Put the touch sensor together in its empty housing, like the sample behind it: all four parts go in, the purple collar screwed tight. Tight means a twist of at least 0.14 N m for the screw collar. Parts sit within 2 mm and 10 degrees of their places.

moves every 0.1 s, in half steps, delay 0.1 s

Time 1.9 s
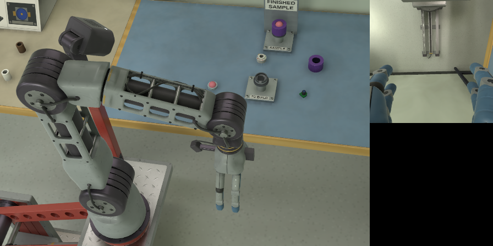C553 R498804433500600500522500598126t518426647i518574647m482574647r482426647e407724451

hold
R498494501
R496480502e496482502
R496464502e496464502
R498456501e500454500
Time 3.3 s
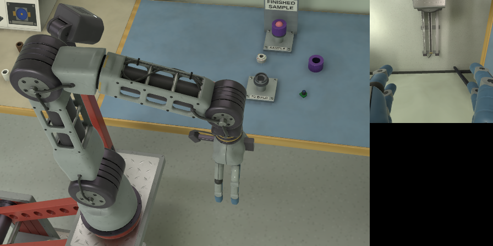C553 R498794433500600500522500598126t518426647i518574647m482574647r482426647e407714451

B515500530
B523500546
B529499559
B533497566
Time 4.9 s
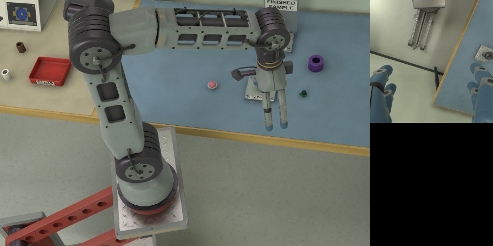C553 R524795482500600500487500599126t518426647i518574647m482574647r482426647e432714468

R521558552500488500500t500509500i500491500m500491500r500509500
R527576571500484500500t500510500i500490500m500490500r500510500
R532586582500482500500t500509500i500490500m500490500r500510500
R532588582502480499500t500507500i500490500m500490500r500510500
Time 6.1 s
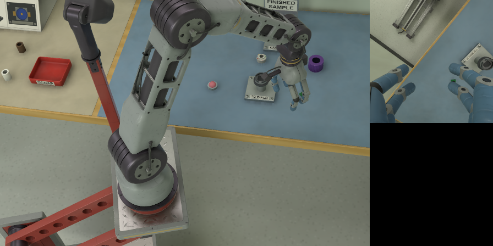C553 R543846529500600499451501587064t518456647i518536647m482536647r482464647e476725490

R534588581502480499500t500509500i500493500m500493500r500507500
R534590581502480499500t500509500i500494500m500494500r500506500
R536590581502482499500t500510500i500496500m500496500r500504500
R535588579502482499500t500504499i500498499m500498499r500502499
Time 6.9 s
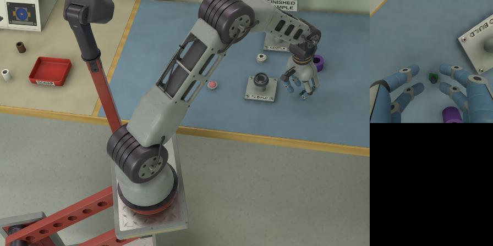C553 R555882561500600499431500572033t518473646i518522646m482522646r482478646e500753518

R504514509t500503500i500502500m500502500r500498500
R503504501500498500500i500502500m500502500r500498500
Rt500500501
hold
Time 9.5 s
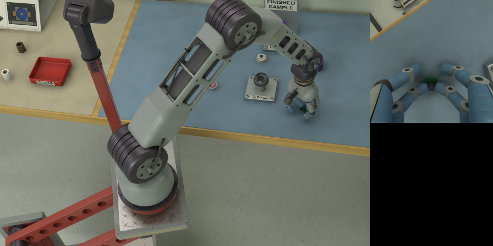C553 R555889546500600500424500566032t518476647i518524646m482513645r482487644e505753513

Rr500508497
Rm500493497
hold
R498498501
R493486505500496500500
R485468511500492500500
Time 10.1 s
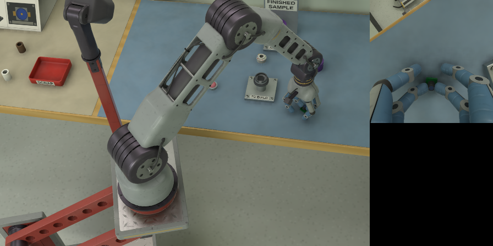C553 R555889546500600500424500565032t518476647i518524646m482512645r482487645e504753513

R465450525500480500500
R446440537500470500500
R436438548500464500500
R430444551500462500500
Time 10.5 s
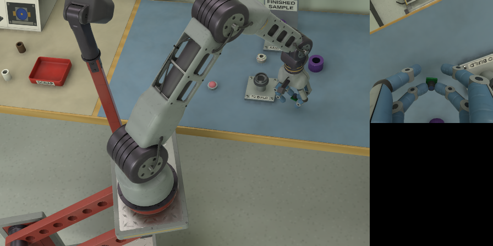C553 R546878552500600500415500552032t518476647i518524646m482512645r482487645e497746513

R427450554500458500500
R425458555499458503500
R431474552499462503500
R442492543500466500500
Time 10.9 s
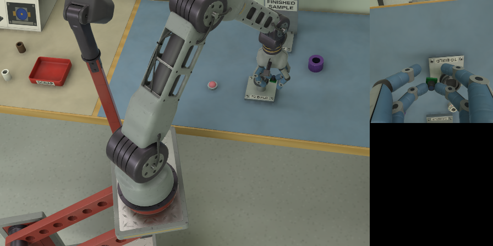C553 R531868564500600500403500524032t518476647i518524646m482512645r482487645e485739516

R462506529500478500500
R482516514501490502500
R496514506501496502500
hold
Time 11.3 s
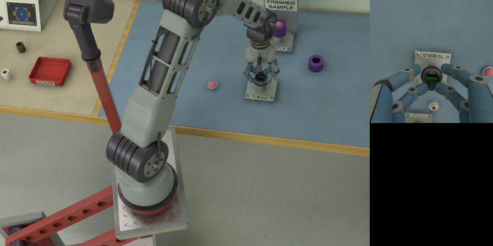C553 R524870569500600500401500510032t518476647i518524646m482512645r482487645e480739519

hold
R500500500
R500502500
R499510498
R499518498500502500500
R500516500
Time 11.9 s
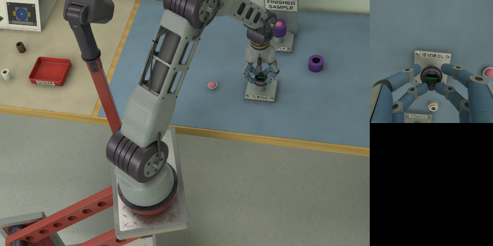C553 R524870569500600500401500510032t518476647i518524646m482512645r482487645e481739520

R500506500
hold
hold
hold
R500500500500498500500
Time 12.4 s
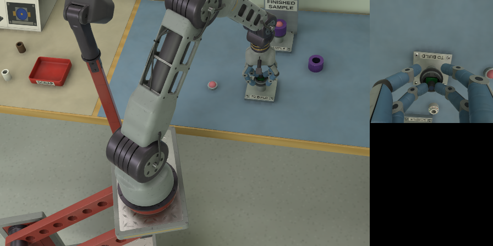C553 R524872569500600500401500511032t518476647i518524646m482512645r482487645e482740521

R501502502500496500500
R501506502
R501508502
hold
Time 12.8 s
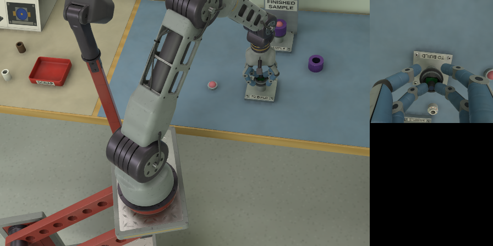C553 R524873569500600500400500509032t518476647i518524646m482512645r482487645e482741521

R500502500
hold
hold
Rm500504499r500496499
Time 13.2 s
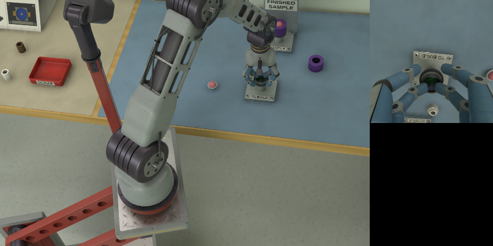C553 R524874569500600500400500509032t518476647i518524646m482512645r482487645e482741521

hold
Rm500504499r500496499
Rm500506500r500494500
Rm500506502r500495502
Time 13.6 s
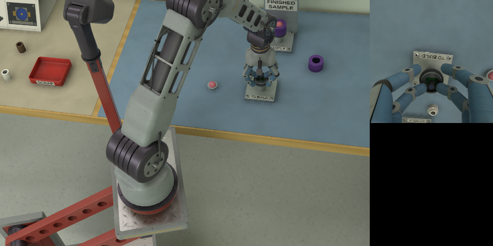C553 R524874569500600500400500509032t518476647i518524646m482516644r482483644e482741521

Rm500504502r500497502
Rr500499502
Rm500502502
Rr500499502
Rr500498502
Rm500504502r500497502
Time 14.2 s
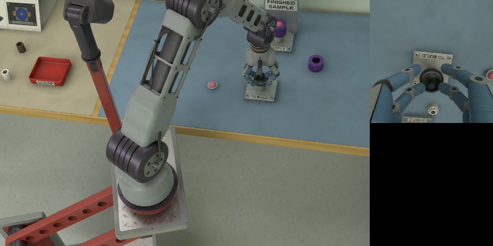C553 R524873569500600500400500509032t518476647i518524646m482520645r482481645e482741521

Rm500505502r500494502
R498502501m500501500r500498500
R499488509500496500500r500499500
R504476524500492500500r500501500
R511480563500484500500t500498500i500503500m500504500r500496500
R514498596500474500500t500494499i500507500m500508500r500492500
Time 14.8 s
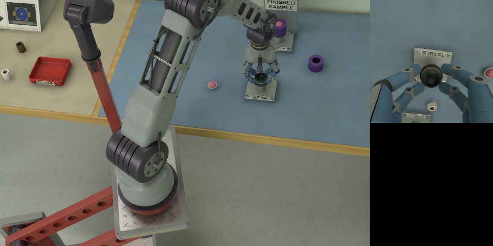C553 R524870571500600500400500506032t518476647i518524646m482521646r482480646e481740521

R514520613500468500500t500493500i500508501m500509501r500490501
R515536609500468500500i500505500
R513554594500474500500t500498500i500502500r500496500
R511558573502480499500m500502500r500498500
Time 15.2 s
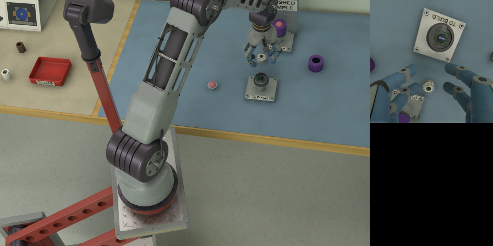C553 R527874593500600500401500485046t518469647i518531647m482529647r482471647e484752534

R507550543502488499500
R503534518
R500518506
hold
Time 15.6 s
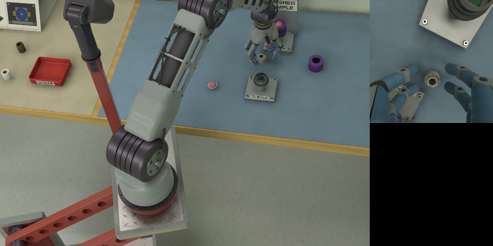C553 R529884604500600500403500476047t518469646i518531647m482531647r482470647e486763542

hold
hold
R499514498
R497526499
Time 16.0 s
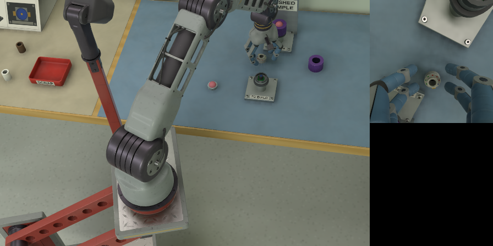C553 R529885604500600500403500476047t518469646i518531647m482531647r482470647e486764542

R498528501
R498518501
R500508500
hold
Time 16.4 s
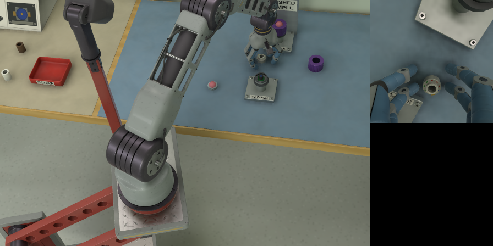C553 R528890604500600500403500476047t518469646i518531647m482531647r482470647e487766544

hold
Rm500494502r500506502
Rm500488498r500512498
Rm500487497r500513497
Rm500487496r500513496
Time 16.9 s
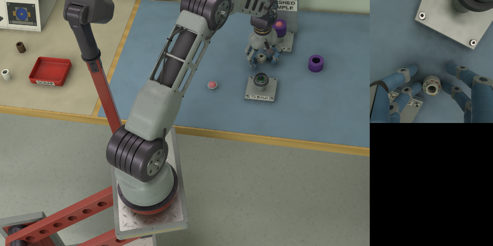C553 R528890604500600500403500476047t518469646i518531647m482524647r482477647e487766544

Rm500488496r500513496
Rm500487496
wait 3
R498486496500508500500
R495468493500522500500
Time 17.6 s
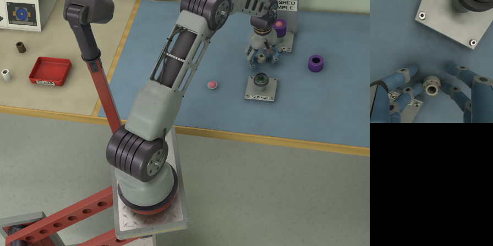C553 R528890604500600500403500476047t518469646i518531647m482523646r482478646e487766544

R489456485500548500500
R486456478498572501500
R483458475498586501500
R483466475500590500500
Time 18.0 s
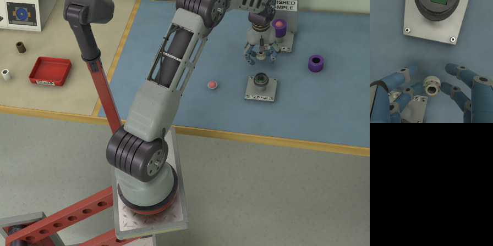C553 R527882601500600500400500509047t518469646i518531647m482523646r482478646e485760540

R484470476500590500500
R486474478500590500500
R488476481500592500500
R490478482500592500500
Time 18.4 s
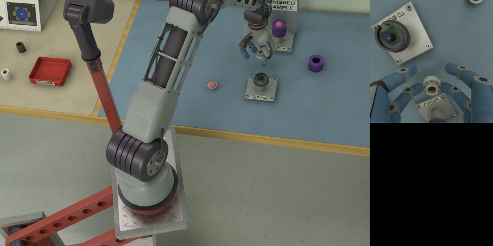C553 R523875596500600500427500568047t518469646i518531647m482523646r482478646e482752535

R491480484499592503500
R493482483499592503500
R496482484500592500500
R498484486500592500500
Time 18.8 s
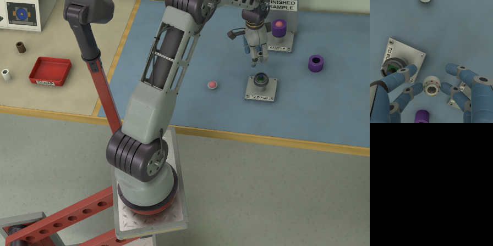C553 R521871592500600500486500599047t518469646i518531647m482523646r482478646e480748532

R502484484500592500500
R504488483500592500500
R506488482500592500500
R508490482500592500500
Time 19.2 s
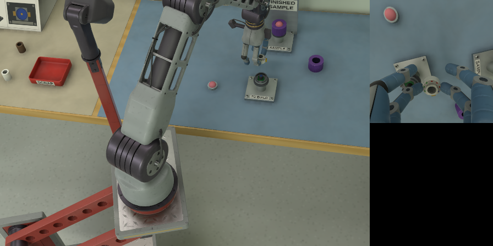C553 R521867589500600500551500586047t518469646i518531647m482523646r482478646e479745529

R511490478500592500500
R511492478500592500500
R512496476500592500500
R513500473498590501500
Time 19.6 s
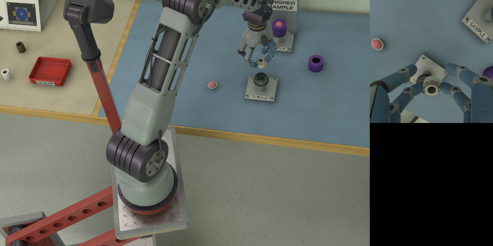C553 R523865584500600500594500535047t518469646i518531647m482523646r482478646e479743526

R513506473500582500500
R510512476500570500500
R506516482500548500500
R502518490500528500500
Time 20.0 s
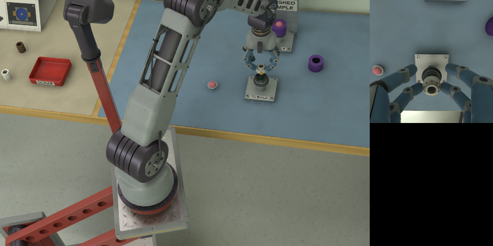C553 R526866579500600500597500476047t518469646i518531647m482523646r482478646e481742524

R500512496
hold
hold
hold
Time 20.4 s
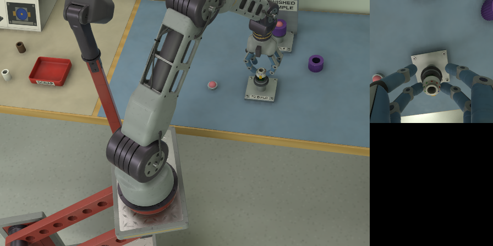C553 R526869578500600500593500464047t518469646i518531647m482523646r482478646e482742524

R501502502496500500500
R501506502490502502500
R500512504486502504500
R501512502486500504500
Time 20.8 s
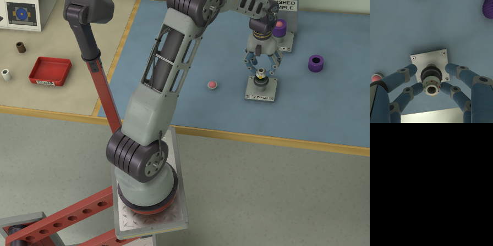C553 R526870578499600496593499463047t518469646i518531647m482523646r482478646e482744525

R501512502486500504500
R500510500488500503500
R498510501
R500506500
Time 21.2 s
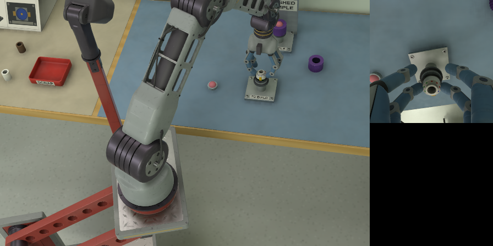C553 R526872578497599487593498463047t518469646i518531647m482523646r482478646e484748529

R501504502502500499500
R501500502506500498500
R500498500514500496500
R500498496520500496500
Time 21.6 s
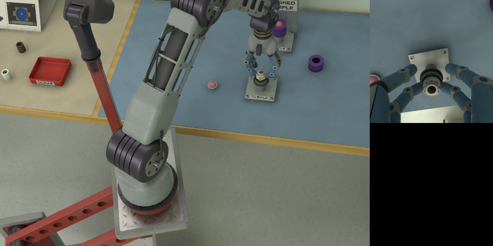C553 R526873578498599490593498463047t518469646i518531647m482522646r482478646e484748529

R500500496518500497500
R498502496510500498500
R500502500504500498500
hold
